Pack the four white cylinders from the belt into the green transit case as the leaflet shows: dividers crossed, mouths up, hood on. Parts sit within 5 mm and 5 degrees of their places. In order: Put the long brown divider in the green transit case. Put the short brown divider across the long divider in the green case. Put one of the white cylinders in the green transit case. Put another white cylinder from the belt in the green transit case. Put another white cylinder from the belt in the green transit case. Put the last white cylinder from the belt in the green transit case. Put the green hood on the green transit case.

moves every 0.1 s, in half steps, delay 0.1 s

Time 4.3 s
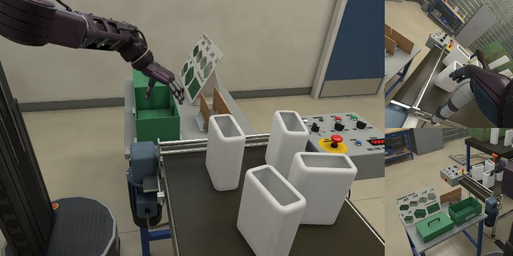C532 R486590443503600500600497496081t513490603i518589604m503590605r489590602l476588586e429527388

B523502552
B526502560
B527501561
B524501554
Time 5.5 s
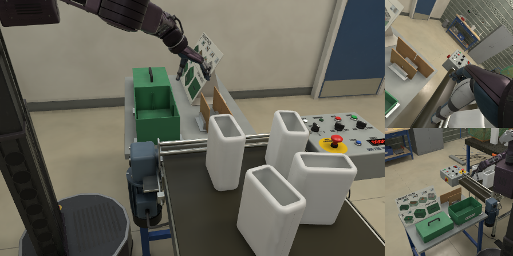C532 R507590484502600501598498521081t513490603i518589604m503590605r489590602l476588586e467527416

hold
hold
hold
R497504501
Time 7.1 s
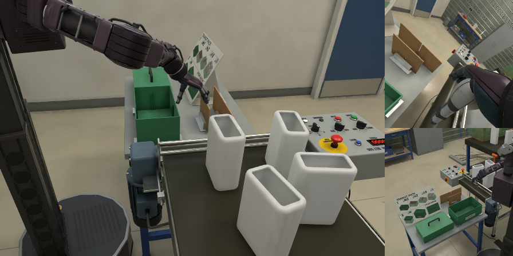C532 R507613484502600501598498521081t513490603i518589604m503590605r489590602l476588586e467548417

R497544501e499546497
R497542501e499544497
R497544501e499544497
R497542501e499544497
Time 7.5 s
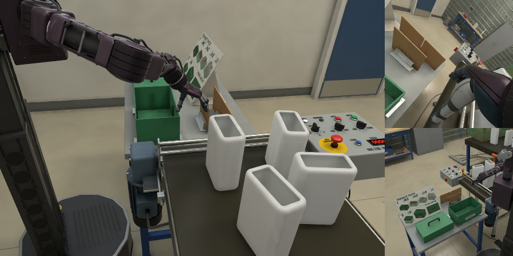C532 R507622484502600501598498521081t513490603i518589604m503590605r489590602l476588586e467557417

R497544501e499544497
R498544499e499544497
R500544500e499544497
R499542502e501544498
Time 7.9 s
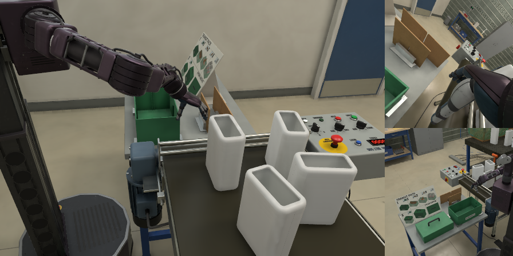C532 R507631484502600500598498521081t513490603i518589604m503590605r489590602l476588586e467565417

R497544501e500546500
R497544501e499546497
R497544501e499546497
R497542501e499544497
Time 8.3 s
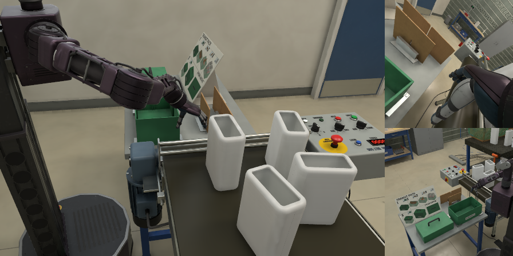C532 R507639484502600500598498521081t513490603i518589604m503590605r489590602l476588586e467574417

R497536501e499540497
R499526502e499532497
R499516502e499520497
hold
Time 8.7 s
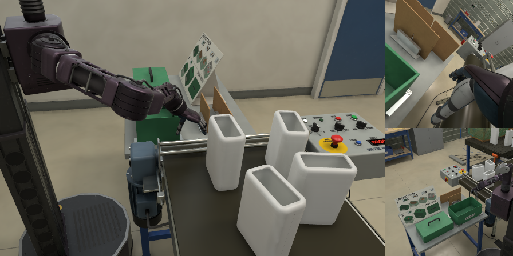C532 R507647484502600500598498521081t513490603i518589604m503590605r489590602l476588586e467582416

R497500501
hold
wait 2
R501472504t500510501i500490501m500489500r500489500l500492504
R504442508t500511501i500488501m500488500r500488500l500491504
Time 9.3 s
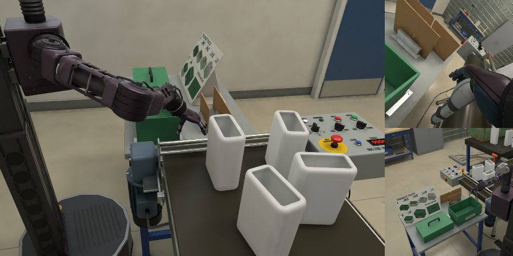C532 R507647484502600500598498521081t513490603i518589604m503590605r489590602l476588586e467583416

R510414514t500512501i500487501m500488500r500489500l500492504
R519410521t500511500i500489500m500488500r500489500l501493503
R538436546500502500500t500512500i500489500m500488500r500488500l501489502
R555472572500504500500t500501500i500501500m500499500r500494500l500493501e541488576
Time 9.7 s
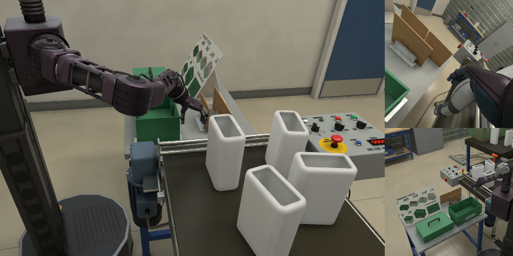C532 R509633486502600501598497521059t513503605i518574606m503576605r490576602l476579590e467578416

R565496586t500511499i500496499m500498499r500495500l500493500e544498594
R570500585498504499500t500503500i500497500m500496500r500497500e537502596
R568502583i500496500m500495500e530504598
R566504584501504498500t500503500i500498500m500499500
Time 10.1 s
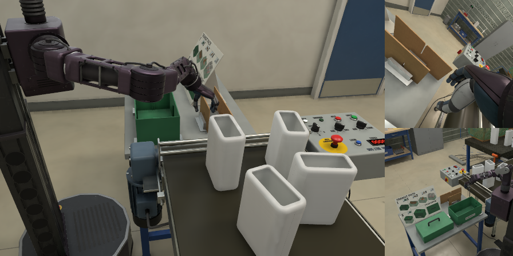C532 R521629501502600500598498519044t513513604i518568605m503570605r490568602l477569592e475577433

R564504583501504498500t501517497i500491499m500497499
R564504583501504498500t500501500i500499500m500499500
R560500582501504496500
R555500576501504496500
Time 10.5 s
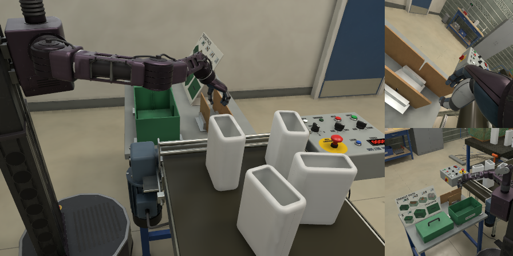C532 R535630518501600500599499517029t513522603i518562605m503566605r490566602l477568592e479578454

R545506563t500495500
R536510545499502497500t500498500
R520510523
R508504509
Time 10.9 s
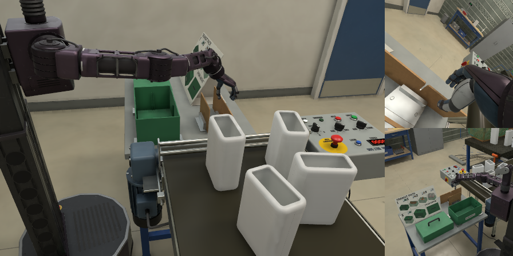C532 R545631530502600500599498515040t513513604i518566606m503566605r490566602l477568592e477581475

hold
R498500499
hold
hold
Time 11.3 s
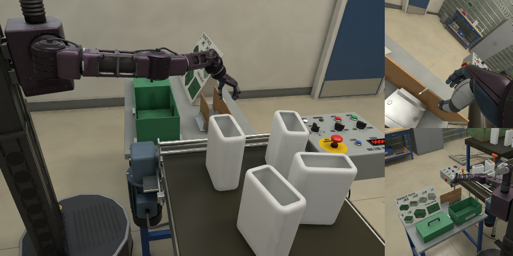C532 R546632531502600500599498515040t513513604i518566606m503566605r490566602l477568592e476582478

R489512513
R480526523t500505500i500494500m500495500r500495500l500495500
R483538522
R491542510t500505500m500495500r500495500l500495500
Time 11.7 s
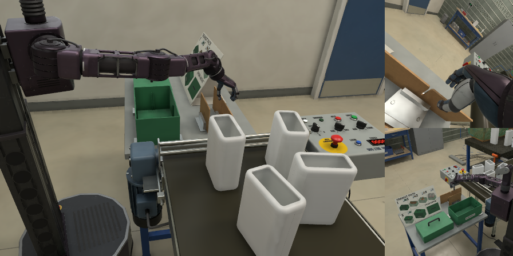C532 R544634533502600500599498515039t513514604i518565606m503565605r490565602l477567592e475583480

R495544503t500504500i500496500m500495500r500495500l500495500
R497538501t500502500m500499500
R497524501t501513497i500492498m500497499
R497508501t500505499i500496499m500498500
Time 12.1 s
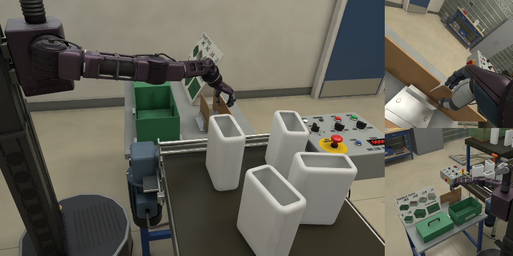C532 R543642535502600500599498515028t513519605i518559606m503559605r490559602l477561592e473588483

Rt501515496i500492498m500495499
Rt500499500i500500501m500500501r500494500l500494500
Rt501510498i500495499m500497499
Rt499496502i500499501m500496500r500494500
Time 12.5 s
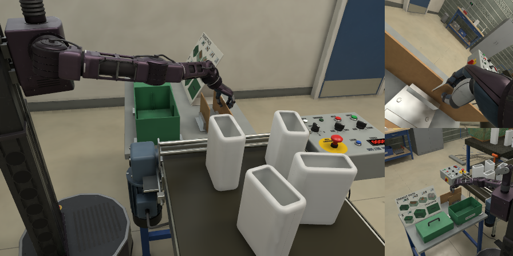C532 R543644535503600500599498515010t513530602i518551604m503556605r490557602l477559592e473589483

Ri500497501r500494500l500495500
Rt499497502m500497501r500494500l500495500
Rt500500501i500496500m500496500r500494500l500495500
Rt500502501i500494500m500496501r500494500l500495500
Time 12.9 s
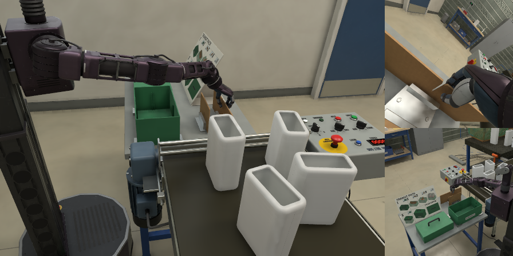C532 R543644535503600500599498515011t513528604i518550606m503552605r490549603l477551592e473589483

Rt500503500i500494500m500495500r500495500l500495500
Rt500504500i500495500m500495500l500495500
Rt500502500m500494500
Ri500497499m500497500r500498499
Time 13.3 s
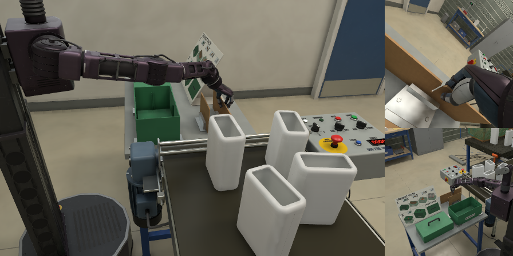C532 R543644535503600500599498515003t513529605i518544606m503547605r489544603l477545592e473589483

Rt501515494i499491496m500498498r501496498l500497500
Rt503528487i498485493m500496496r501495498l500497500
Rt505534480i498482490m500493495r501495497
Rt505532482l501498499
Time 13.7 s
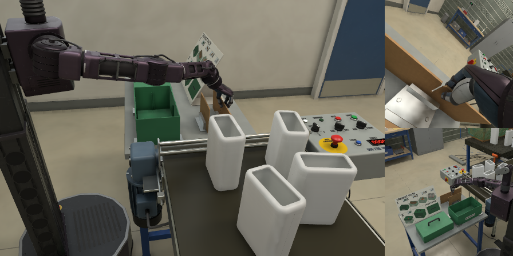C532 R543644535503600500599498515000t513531604i518542605m503544604r490543603l476542592e473589483

Rt504532482i497481491r501494497l502497499
Rr501495498
Ri498481490m502494497
hold
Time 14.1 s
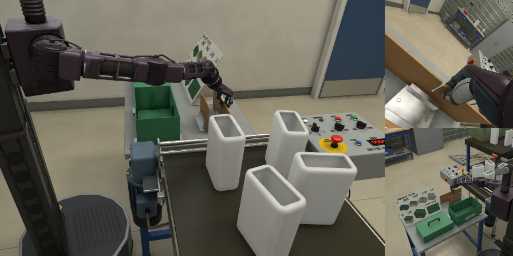C532 R543644535503600500599498515000t513532604i517542606m502543604r490543602l476542592e473589483

R496496499
hold
hold
hold
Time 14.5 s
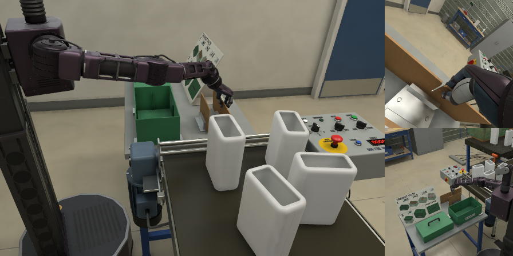C532 R543644535502600500599498515000t513532604i517542605m504543604r490543603l476542592e473589483

R497462501
R494426500e517454474
R487398496t505532482m500495498e522436457
R478390489e520434450
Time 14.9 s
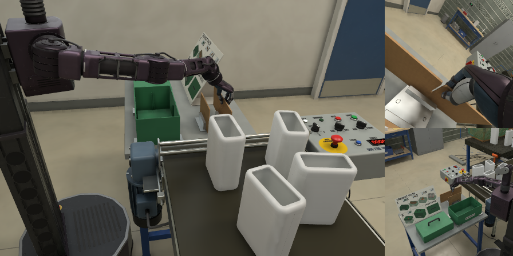C532 R543637535503600500599497515000t513532604i517542605m504543604r490543602l477542592e475585480

R464386480i498479489l500498499e520434437
R452390474502502501500e516438430
R437402467500504500500e508432427
R427412466500504500500e500418433
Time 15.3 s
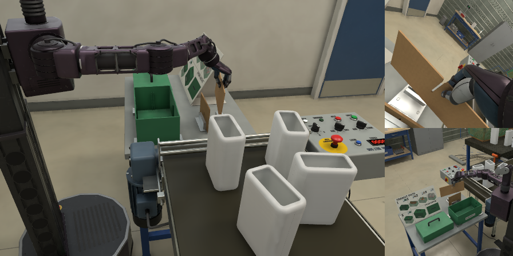C532 R539619532503600500599497514000t514533604i518544606m504543604r490541602l477539591e478572468

R408448465499504502500t502530483i498477488e494420439
R395476467499506502500e488422446
R383496471499508502500e483424461
R381500477499508502500e479422481
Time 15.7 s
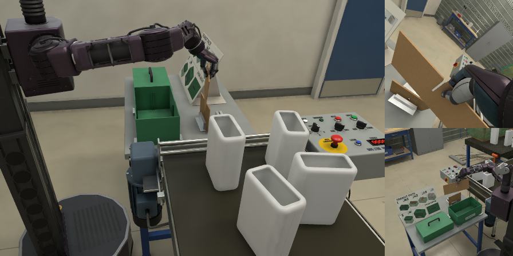C532 R521605524504600501599496511000t514533604i517544606m504543604r490541602l477539591e478557455

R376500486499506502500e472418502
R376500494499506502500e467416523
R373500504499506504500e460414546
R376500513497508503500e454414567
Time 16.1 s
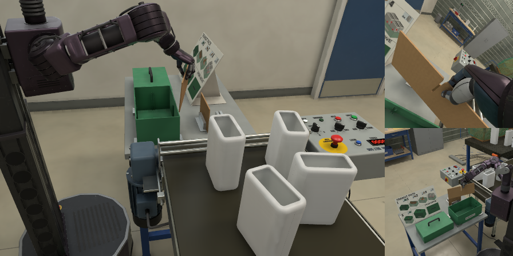C532 R497605521505600501600495506000t514533604i517544606m504543604r490541602l477539591e473541454

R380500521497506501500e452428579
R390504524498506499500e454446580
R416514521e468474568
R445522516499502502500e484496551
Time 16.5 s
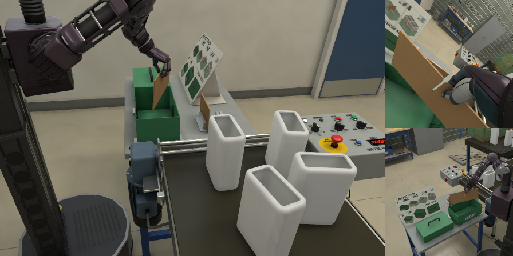C532 R475605524504600500600496502000t514533604i517544606m504543604r490541602l477539591e464527468

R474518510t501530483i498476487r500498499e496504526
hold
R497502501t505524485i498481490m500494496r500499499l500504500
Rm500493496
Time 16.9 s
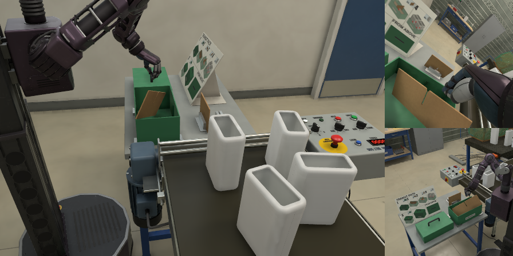C532 R468608526504600500600496501000t512540601i518542605m504542604r490539601l477539591e462526475

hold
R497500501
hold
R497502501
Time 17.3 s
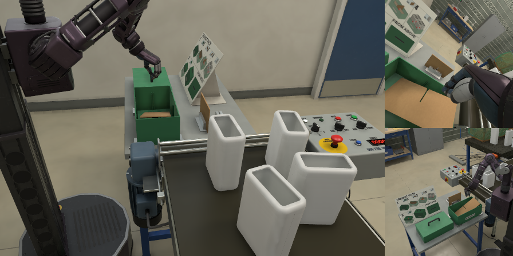C532 R468608526504600500600496501000t512541601i518542605m504542603r490538600l477543591e462526475

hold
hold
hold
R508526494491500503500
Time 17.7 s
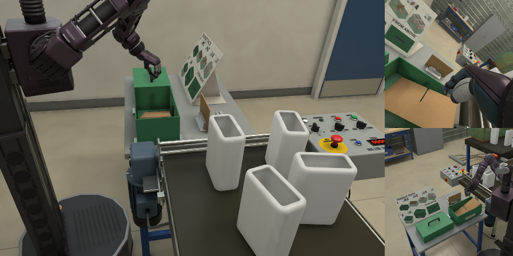C532 R468609526504600500600496501000t512541601i518542605m504542603r490538600l477543591e462527475

R519556487479500508500
R529580480469500513500
R533588475464502514500
R531588474466502514500e520560536
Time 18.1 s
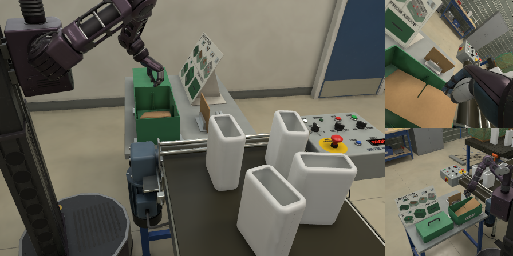C532 R471618524499599488600502501000t512541601i518542605m504542603r490538600l477543591e465533479

R526580477469500513500
R517566480479500508500
R505554483488500505500
R497544484
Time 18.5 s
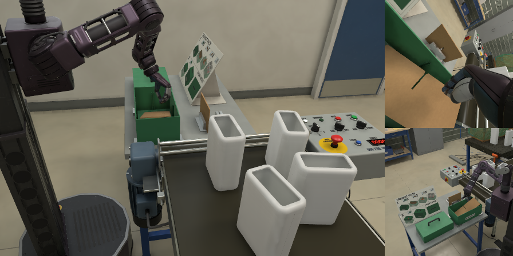C532 R477634519490594468599511499000t512541601i518542605m504542603r490538600l477543591e469544485

R494538486498500499500
R495522490e510524495
Re506512494
R498500499
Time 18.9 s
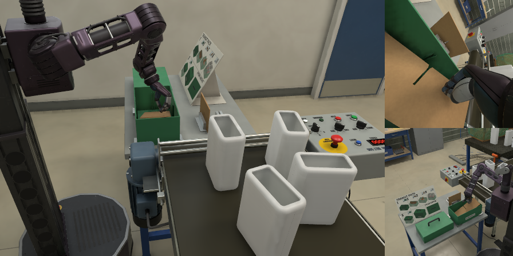C532 R476641516489593465599511499000t512541601i518542605m504542603r490538600l477543591e470550485

R497500501500500500500
hold
R496502501
R495510496500502500500
R495514496
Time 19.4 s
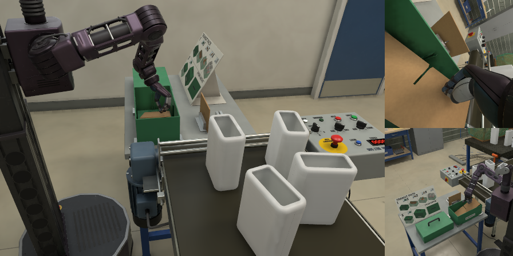C532 R476642516489593465599511499000t512541601i518542605m504542603r490538600l477543591e471551485

R497510497
R496506499
hold
R497502495
R499500491
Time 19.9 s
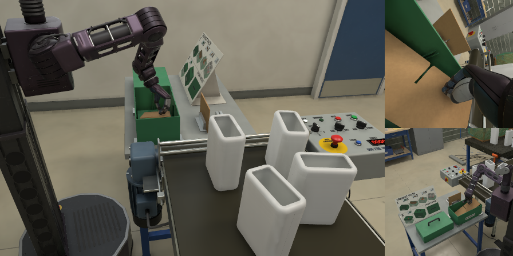C532 R476643515489593466599511498000t512540601i518542605m504542603r490538600l477543591e471552485

R500498485497500501500
R502496480496500501500
R503492476494500498500
R503492471492500498500
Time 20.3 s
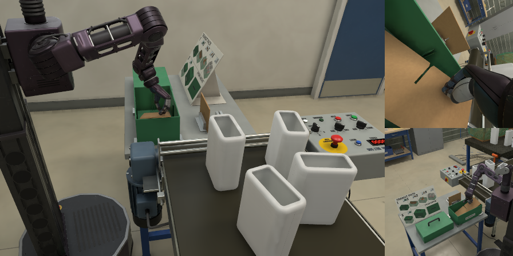C532 R476643514488593465599512498000t512541601i518541605m504542603r490538600l477543591e471551484

R503492471492500498500
R503490471492500499500
R505490472492500499500
R505490472492500499500
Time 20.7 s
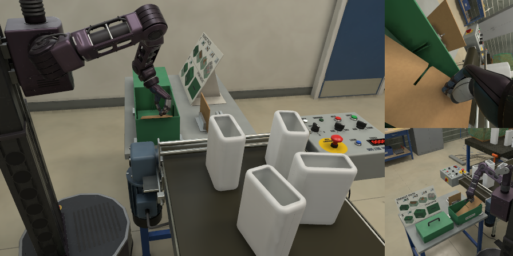C532 R477641508490591461599510498000t512541601i518541605m504542603r490538600l477543591e472550481

R502490473490500497500
R502490475490500497500
R501492477492500499500
R502492480492500499500
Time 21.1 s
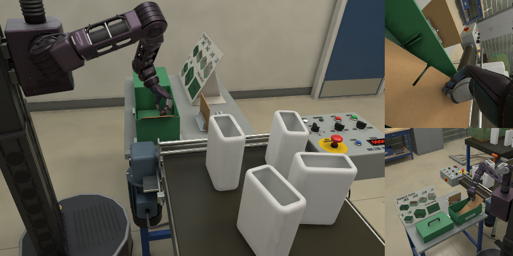C532 R478638504491589456600509497000t512541601i518541605m504542603r490538600l477543591e472548480

R500496485
R501500492
R499502496
hold
hold
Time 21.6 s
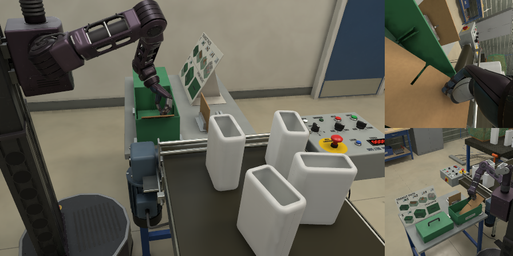C532 R478637502491588453600508497000t512541601i518541605m504542603r490538600l477543591e471547479

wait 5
R497502497501496498500
R495502496505484491500
R495500496507472485500
R493500496509466484500
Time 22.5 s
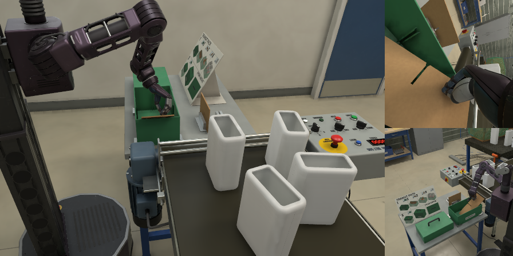C532 R478637501498589454600505504000t512541601i518541605m504542603r490538600l477543591e471546479

R493502496509466484500
R495502496509468484500
R499502497506474487500t504521488i498484492m500495498r500501501l500501500
R510500503504484493500t503509495i499493496m499501500r499506502l499505501
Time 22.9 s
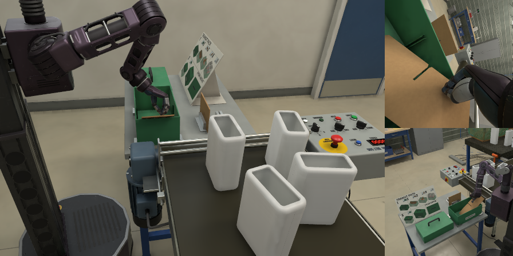C532 R477637501517590461596493526000t512541601i518541605m504541603r490538600l477543591e471546479

R519500506t501490502i500507500m499508501r499513502l499510501
R523500507t500479504i500515501m499518503r498520502l499513501
R519500506t500483504i500512501m500511502r500513501l500509500
R517498507t500477502i499519500m500518501r500523500l500513500
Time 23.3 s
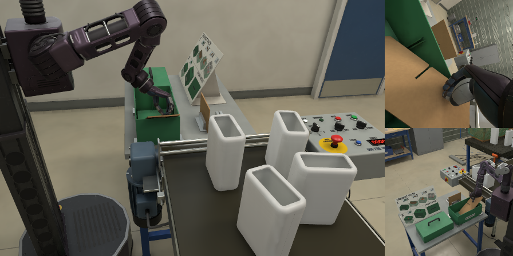C532 R481637502520591463595491530008t513531603i518551606m503552605r489552602l476554592e472546478

R515500505t500487501i499507499m500507500r501507500l500507500
R515502505t500475499i499515499m500516500r500514500l500516500
R514502502t500475498i500513499m500514500r500510500l501513500
Rt501475498i500511500
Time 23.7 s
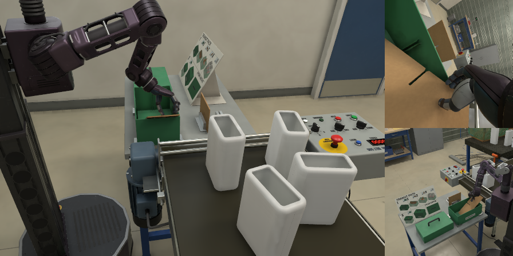C532 R484636503520591463595491530034t512517604i517563605m503563605r490565602l476564592e472545477

Rt501480498m500505500
Rt501486498i500505500l500502499
Rt500492499
Rt499498500i500505500e507510492
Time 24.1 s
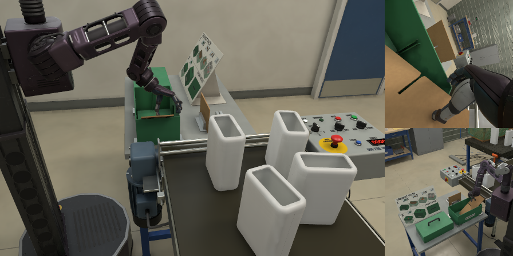C532 R485636504520591463595491530068t514493602i517572605m503574605r489575602l477575592e472545476

Rt499503500i500506500
Rt499505501
R502500494500502500500t498507501i500506500
R506498489499504502500t498509501
